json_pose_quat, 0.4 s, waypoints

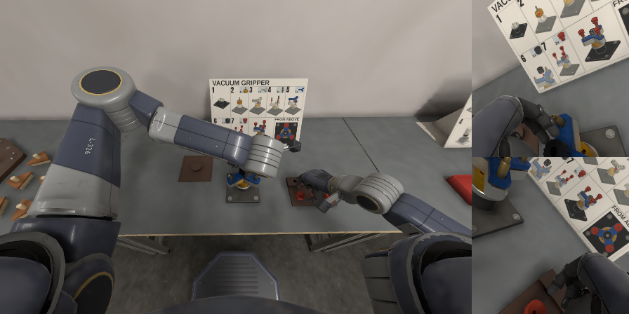R 354 -245 64, 0 0 -100, 92 39 0, 27, tips 15 18 124, 15 76 126, 6 44 74, -10 40 66, -22 39 59. L 402 -28 144, 0 -1 -100, -94 -35 0, 36, tips 15 -21 124, 24 -72 125, 6 -72 125, -9 -40 66, -22 -40 59. Base. Head 0 52. Camera 108 -2 587, 61 0 -79, 0 -100 0
{"right": {"position": [0.354, -0.245, 0.064], "rotation": [0.000, -0.552, -0.834, 0.000], "gripper": 0.027, "thumb": [0.015, 0.018, 0.124], "index": [0.015, 0.076, 0.126], "middle": [0.006, 0.044, 0.074], "ring": [-0.010, 0.040, 0.066], "little": [-0.022, 0.039, 0.059]}, "left": {"position": [0.402, -0.028, 0.144], "rotation": [0.004, 0.822, -0.569, 0.002], "gripper": 0.036, "thumb": [0.015, -0.021, 0.124], "index": [0.024, -0.072, 0.125], "middle": [0.006, -0.072, 0.125], "ring": [-0.009, -0.040, 0.066], "little": [-0.022, -0.040, 0.059]}, "base": [0.000, 0.000, 0.000], "head": [0.000, 0.908]}

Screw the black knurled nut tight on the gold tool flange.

{"right": {"position": [0.354, -0.245, 0.065], "little": [-0.021, 0.039, 0.059]}, "left": {"position": [0.402, -0.028, 0.146], "rotation": [0.000, 0.869, -0.495, -0.001], "middle": [0.006, -0.071, 0.126]}}
